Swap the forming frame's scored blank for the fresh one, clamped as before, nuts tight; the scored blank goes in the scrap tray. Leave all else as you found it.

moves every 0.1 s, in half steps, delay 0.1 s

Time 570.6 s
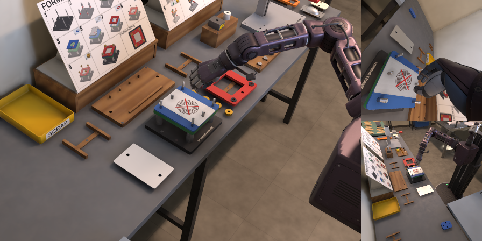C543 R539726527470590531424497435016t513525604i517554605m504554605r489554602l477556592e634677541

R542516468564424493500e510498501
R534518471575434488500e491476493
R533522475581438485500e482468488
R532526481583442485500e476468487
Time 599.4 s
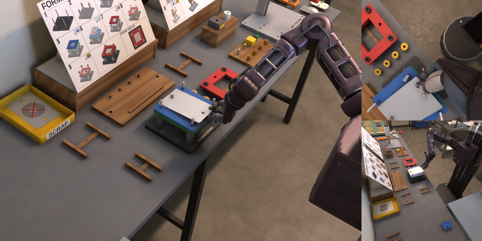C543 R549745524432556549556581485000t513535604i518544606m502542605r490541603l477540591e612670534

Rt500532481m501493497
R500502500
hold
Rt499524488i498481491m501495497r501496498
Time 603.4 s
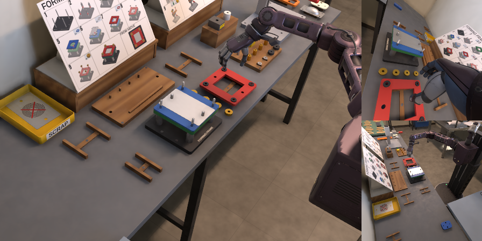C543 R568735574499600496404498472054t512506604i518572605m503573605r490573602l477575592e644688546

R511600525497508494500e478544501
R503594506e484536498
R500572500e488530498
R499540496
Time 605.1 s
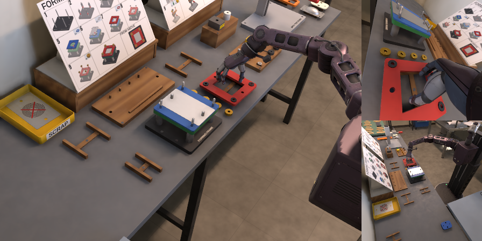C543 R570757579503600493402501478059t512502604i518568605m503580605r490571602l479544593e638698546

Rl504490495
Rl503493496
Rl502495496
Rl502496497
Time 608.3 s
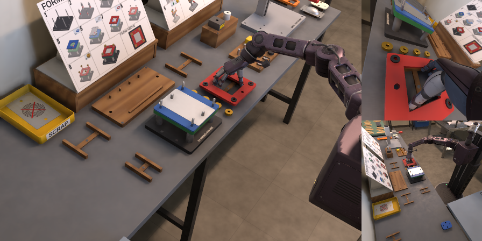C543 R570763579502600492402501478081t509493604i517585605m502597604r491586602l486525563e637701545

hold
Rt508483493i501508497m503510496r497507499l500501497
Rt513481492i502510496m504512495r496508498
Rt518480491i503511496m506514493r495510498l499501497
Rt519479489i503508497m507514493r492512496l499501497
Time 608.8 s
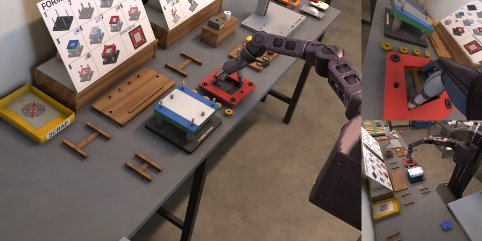C543 R570763580503600492403501478081t513494605i517587604m502598604r491586602l486525560e637701545

R499498496500500502500t518477488i503504499m508514493r490514495l499501497
Rt514475487i503501500m509514493r490514495l500501496
hold
Rt508481492i499501500m501506499r496507499l499501497
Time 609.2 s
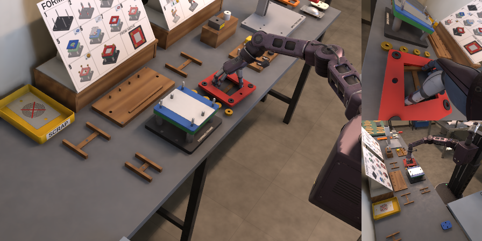C543 R570763579503600493403501477081t521496605i519589604m503600603r493586603l485527556e637701545

Rt505477490i498501500m501507498r493510497l499501497
Rt504474487i497501499m502508497r490513495
R502498498i497504498m504512494r490514495l500501499
R502498500500500500500t504474488i499506497m506514493
Rt503474487i501505498m508514493r490514495
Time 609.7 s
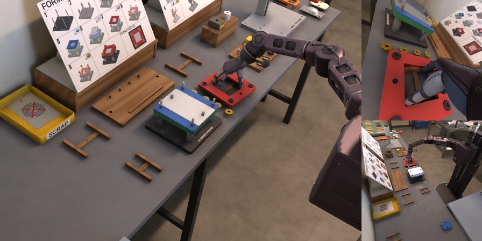C543 R570763579502600493403500477081t518495605i516588605m501599604r491586603l484528553e637702546

Rt499475487i503505498m510514493
R500496498
R499492496t499481492i504504499m503509497r497509498
R499484496t500479492i506506498m504510496r494512496
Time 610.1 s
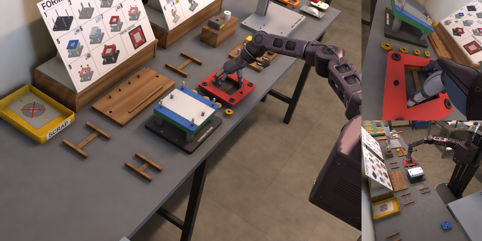C543 R570763580502600492403500478081t514496605i516589604m502600603r491587603l484528553e637702545

R499476496t500479491i507506498m505513494r492514495
R501474496t501480492i508507497m505514493r490514494
R501474496t503481493i508507497m506514493
R502478498t503478492i508507497m506514492r490513494
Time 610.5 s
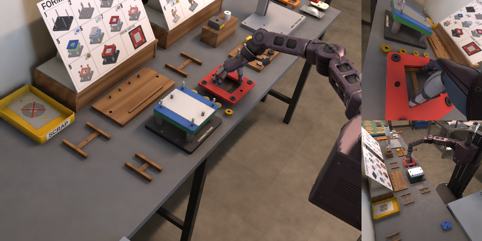C543 R570760579502600492403501477081t511499606i519590604m503604603r492591602l484528553e638700546

hold
hold
hold
R499472496
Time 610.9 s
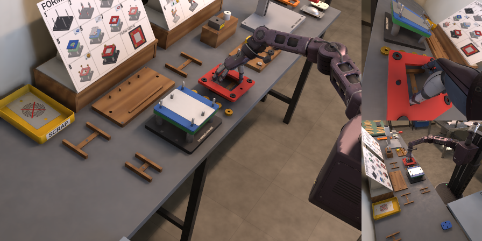C543 R570758579502600492403501477081t512501606i520592603m504606602r492593601l484528553e638699546

R499448496502498500500
R497418494504498497500
R494404489503498495500e502450500
R482402470503498495500e502444498
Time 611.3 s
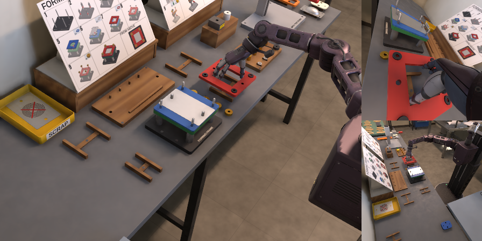C543 R570747579504600494403502477081t512502606i520592603m504606602r492593601l484528553e639692546

R467414452504496497500
R452442430504498497500
R442470419
R437486410
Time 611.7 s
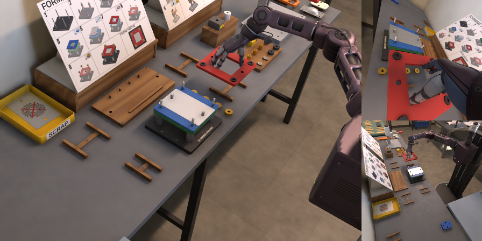C543 R564734571506600496403505475081t511502606i521592603m504606602r492593601l484528553e639686545

R435492410e471484494
R435494408e462480491
R437494410e458482490
R437494412e456486488
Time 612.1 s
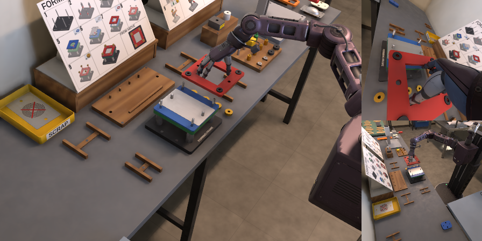C543 R549733552507600496403506476081t512502606i521592603m504606602r492593601l484528553e631681544

R437496412e447486485
R438496414e445486481
R445496421e447484479
R460502441e459492483
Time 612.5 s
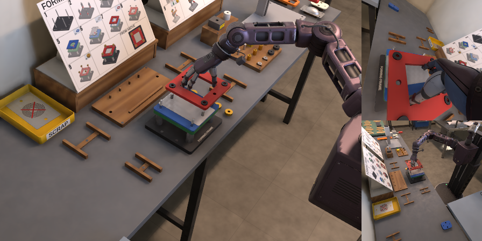C543 R536733535507600496403506475081t512502606i521592603m504606602r492593601l484528553e620678540

R477510463e474498489
R490510483
hold
hold
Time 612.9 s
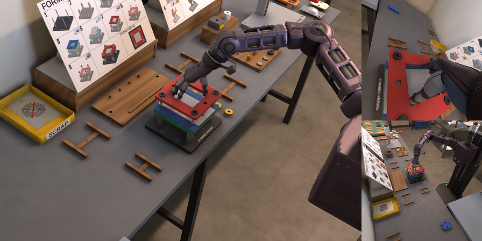C543 R532735528507600496403506475081t512502606i521592603m504606602r492593601l484528553e616678538

hold
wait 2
R504494497
hold
hold
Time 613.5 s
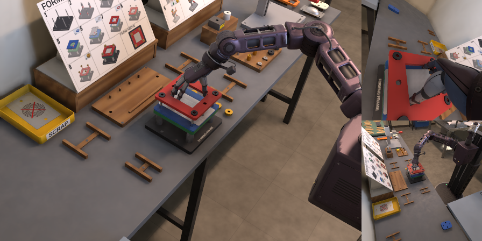C543 R532735528506600496403505475081t512502606i521592603m504606602r492593601l484528553e617678539

hold
R499500494
R497506492502498500500
R499512494
R499512496500500500500
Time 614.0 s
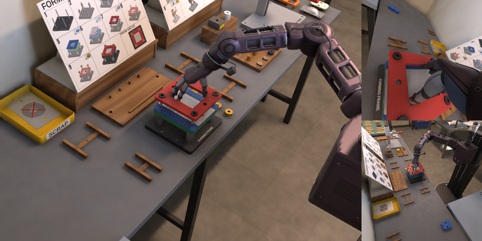C543 R532736528507600496403506475081t512502606i521592603m504606602r492593601l484528553e616678538

R502508498
hold
hold
hold
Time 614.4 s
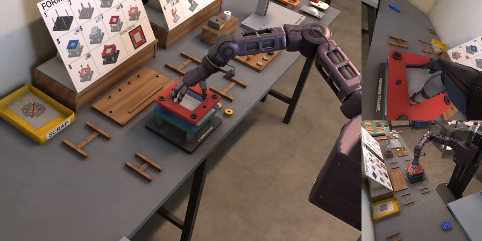C543 R532738528507600496403506475081t512502606i521592603m504606602r492593601l484528553e616680539

hold
R501500496
R501504496
R502506498502500500500
R502502498
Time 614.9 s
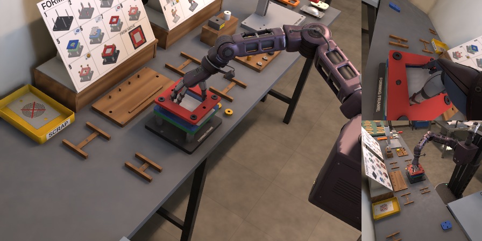C543 R532739528507600496403506475081t512502606i521592603m504606602r492593601l484528553e616680539

R501502496
R501502496
R502504498
R500504498
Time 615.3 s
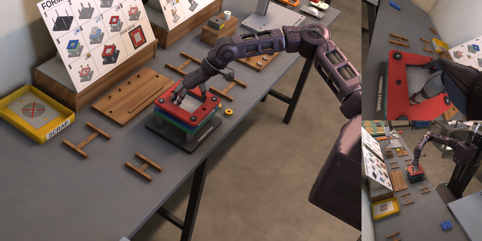C543 R532741528507600497403506475081t512502606i521592603m504606602r492593601l484528553e615681539

hold
hold
hold
R502496498
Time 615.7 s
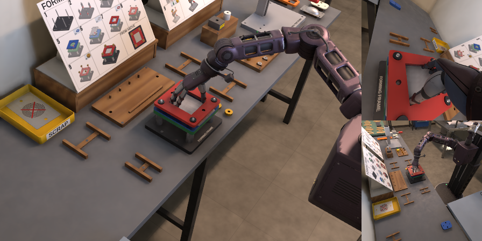C543 R532742528507600497403506475081t512502606i521592603m504606602r492593601l484528553e615681539

R502498498
R502502498498500502500
R502504498
hold
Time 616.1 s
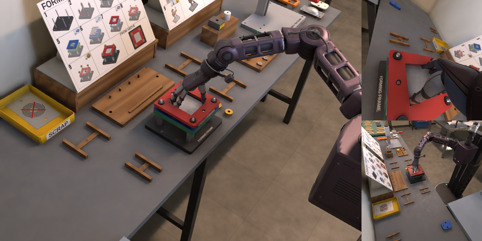C543 R532743528507600496403505475081t512502606i521592603m504606602r492593601l484528553e616682539

hold
hold
R499504496
R499510496
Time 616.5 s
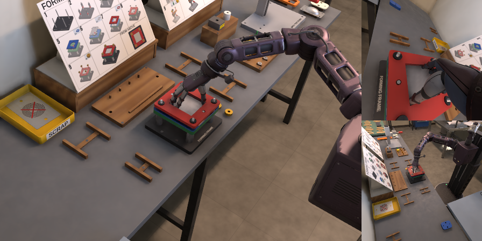C543 R532743528506600496403505475081t512502606i521592603m504606602r492593601l484528553e616683539

R501510496
R502500498
hold
hold
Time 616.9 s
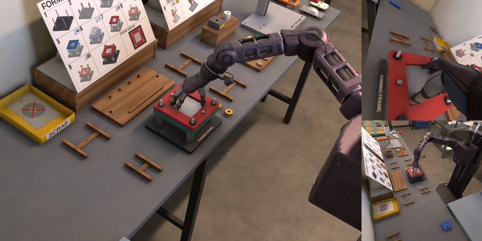C543 R532745528506600496403505475081t512502606i521592603m504606602r492593601l484528553e615683539

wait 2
Rt501502498i497496501m500489504r497499500
Rm500488504
Rt500503498m500489504r498500500
R502504498m499498501r500502500
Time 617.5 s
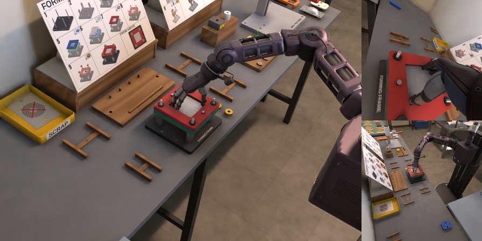C543 R532744528506600496403505475077t512504604i518588604m504598605r490592601l484528553e616683539

Rt501501499m500494501r500501500
Rm500493502
Rt502500500m500491502
hold
Rr499501500
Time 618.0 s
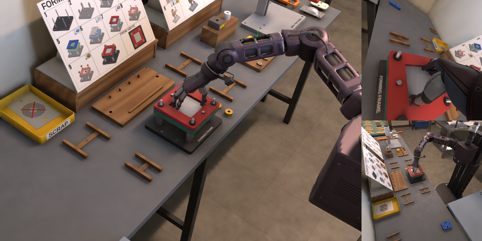C543 R532744528505600496403504475074t514505604i518588604m504595605r490592602l484528553e616684539

Rm500492502r498501500
hold
Rr498500500
R502506500501500496500m500493501
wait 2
R502486498
R502466498r498500500
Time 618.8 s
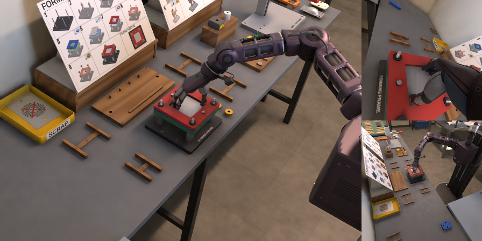C543 R532744528506600496403505475072t514505604i518588604m504591605r489591602l484528553e616683539

R500446498m500492501e503470495
R499440496e503470495
R501456496e504480497
Re502494500
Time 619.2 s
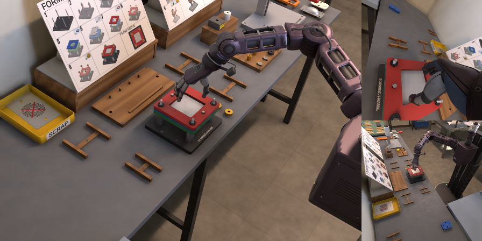C543 R532734528507600497403506475068t514505604i518588604m504583606r488591602l484528553e616678539

hold
hold
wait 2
Rt500496501i501500501m500501500r500493501
Rt499491500i501501500m501503499r501471498l500501499
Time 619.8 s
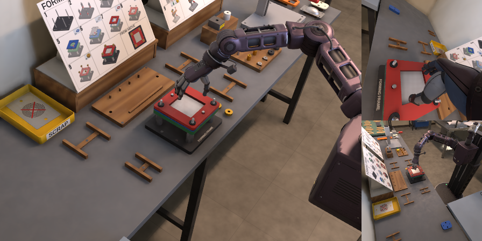C543 R532734528507600496403506475068t514505604i518588604m504583606r488591602l484528553e617678538

Rt499487500i502501500m501505499r503449479l499502499
Rt499489499m501506499r504453457l499502500
Rr503475460l499502500
Rr501494477l499502499
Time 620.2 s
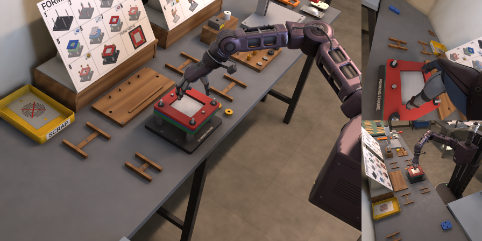C543 R532734528507600496403506475081t513492604i520589604m505588605r491539581l484530552e617678538

Rl499501499
R500498498
R502498516500506502500t500511501i500486501m500488500r500500497l500501499
R506498546502516502500
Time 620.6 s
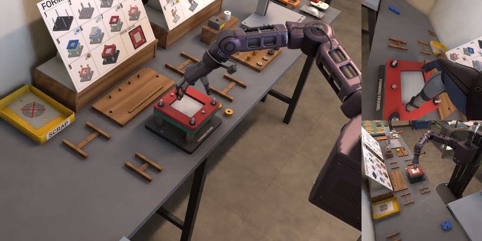C543 R532734528507600496403506475081t513490603i520589604m505590605r492533559l482532551e616678538

R511500579503528504500t500514500i500488500m500488500e521502509
R514500599505534505500t500511500i500490500m500488500e523500509
R515500609505538505500t500512500i500490500m500488500e521504509
R515502611505542505500t500507500i500496500m501493500e515502506
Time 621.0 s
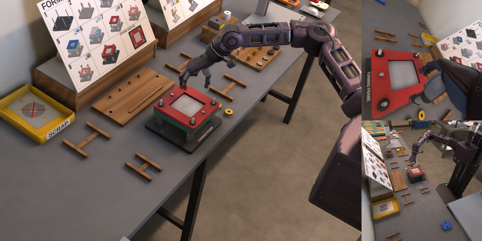C543 R534734545503600497400503494052t513507604i520570606m505572605r492533556l482533550e621679540

R514522605505540503500t500505500i500496500m501495500
R512548587505532503500t500503500i500498500m500499500
R508578561505520503500t500509499i500495499m500496499r500500498l500500499
R504600532t500502500i500498500m500498500r500500499l500501500
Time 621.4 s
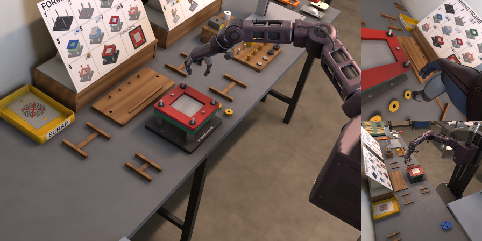C543 R537740565500600499402501519039t513514605i520565606m505566605r492533556l482533550e621684541

R501600508t500499500i500501500m500499500l500500501
R500586498502500500500i500502500l500500501
R499554496i500501500
R499524496
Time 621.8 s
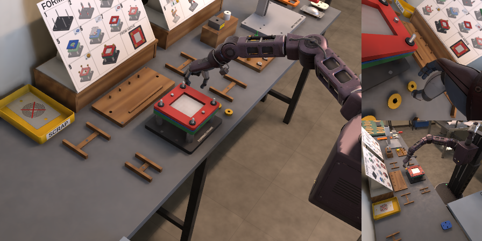C543 R537757568500600500402500521037t513515604i520565605m505564605r492533555l482533550e619693542

hold
R502498498
hold
R500502498
R500516498500502500500
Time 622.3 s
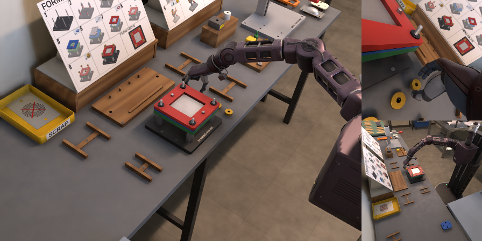C543 R537761568500600500402500521038t513514604i520565605m505564605r492533555l482533550e619695541

R500530500e491512495
R500526500
hold
hold
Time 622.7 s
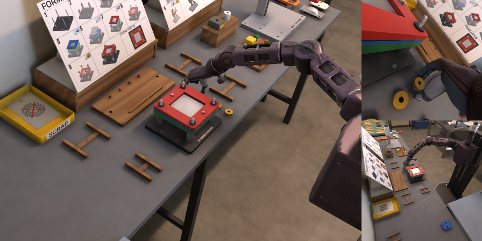C543 R537765568500600500402500522038t513514604i520565605m505564605r492533555l482533550e617697541

hold
Rt500512500i500488500m500488500
hold
Rt500502500i500498500m500499500
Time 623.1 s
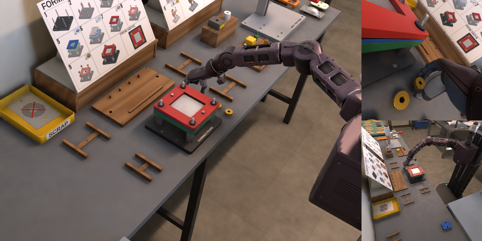C543 R537766568500600500402500522027t513520605i520559606m505559606r492533555l482533550e617697541

Rt501507498i499498499m500498498l500500499
Rt501515496i499495498m500494497r500500498l500500498
Rt501518495i499491498m499491497l501500498
R500482498r500500497l501500498
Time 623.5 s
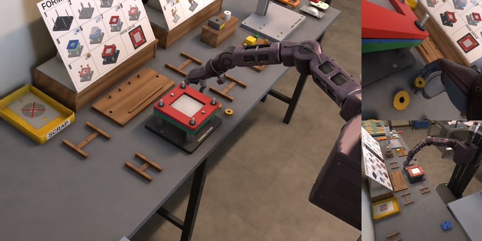C543 R537766568500600500403500522021t513523604i520557605m505557605r492533554l482533549e617697541

R500450498t501516495i499491497m500491497l501500498
R501418496r500500498
R501398496r500500498l500500498
R497392490i499492498r500500498
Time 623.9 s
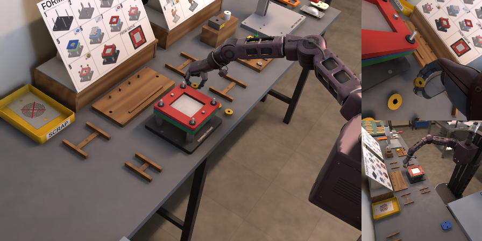C543 R537752568500600500403500522020t513523604i520556605m505557605r492533551l483533546e620689542

R487392478e501442494
R472412455500492498500r500501498l500501498e486450486
R456442431500476498500e469470482
R444470415500466500500
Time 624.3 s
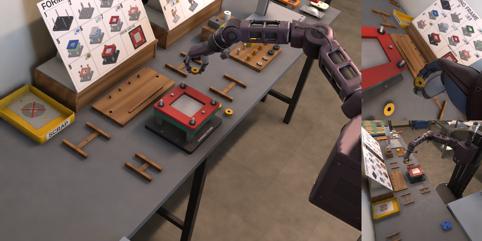C543 R532735560500600500401500516020t513523604i521556605m506557605r492534549l482534544e618680539

R439488409500464500500
R439496406500466500500i498492498r500501499l500501499
R439498406500468500500
R439498406500468500500e440512464
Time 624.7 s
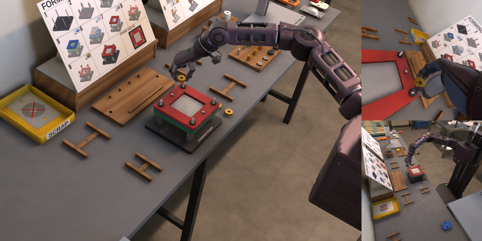C543 R521733544500600500400500494020t513523604i520556605m506557605r492534548l482535543e610681536

R439498407500470502500e438512460
R446502417500472502500r499501499e442512460
R461510437500480500500
R476512461500488500500
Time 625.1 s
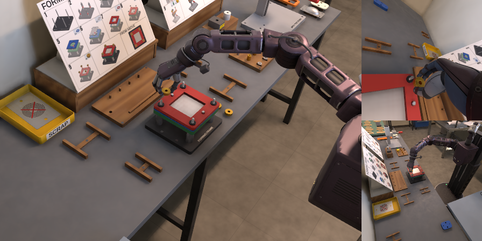C543 R508734526501600500404501473020t513523604i520556605m506557605r491535547l482535543e595684527

R490506483
hold
hold
R502506498500498502500
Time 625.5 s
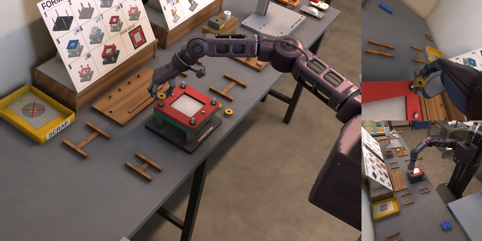C543 R507735524500600500404500471020t513523604i520556605m506557605r491536547l482535543e594685525

R502516500
R502522500
R500522500500506500500
R500514498500536500500
